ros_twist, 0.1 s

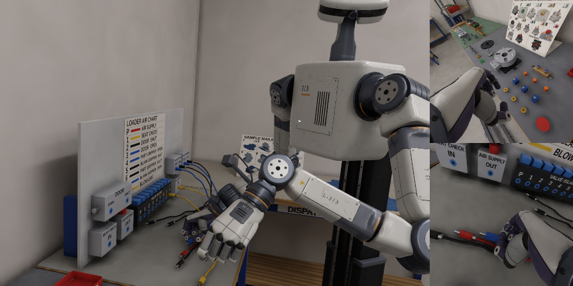R 375 -294 12, 28 23 -93, 63 -78 0, 0, tips 19 38 105, 20 46 106, 7 44 66, -10 41 58, -21 40 53. L 524 197 228, 20 -29 -93, -82 -57 0, 18, tips 17 -24 106, 17 -70 107, 6 -44 74, -10 -40 66, -22 -39 60. Base. Camera 804 788 574, -41 -90 -16, -91 41 7

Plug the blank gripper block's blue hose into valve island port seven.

right_twist: {linear: {x: 0.002, y: -0.001, z: 0.083}, angular: {x: 0.00, y: 0.00, z: 0.00}}
right_gripper: {position: 0.000}
right_thumb: {thumb_x: -0.005, thumb_y: -0.036, thumb_z: 0.026}
right_index: {index_x: -0.010, index_y: 0.031, index_z: 0.026}
right_middle: {middle_x: 0.000, middle_y: 0.000, middle_z: -0.009}
right_ring: {ring_x: 0.000, ring_y: 0.000, ring_z: 0.000}
right_little: {little_x: -0.002, little_y: 0.006, little_z: -0.013}
left_twist: {linear: {x: 0.000, y: 0.000, z: 0.000}, angular: {x: 0.00, y: 0.00, z: 0.00}}
left_gripper: {position: 0.019}
left_thumb: {thumb_x: 0.000, thumb_y: 0.000, thumb_z: 0.000}
left_index: {index_x: 0.000, index_y: 0.000, index_z: 0.000}
left_middle: {middle_x: 0.000, middle_y: 0.000, middle_z: 0.000}
left_ring: {ring_x: 0.000, ring_y: 0.000, ring_z: 0.000}
left_little: {little_x: 0.000, little_y: 0.000, little_z: 0.000}
cmd_vel: {linear: {x: 0.000, y: 0.000}, angular: {z: 0.00}}
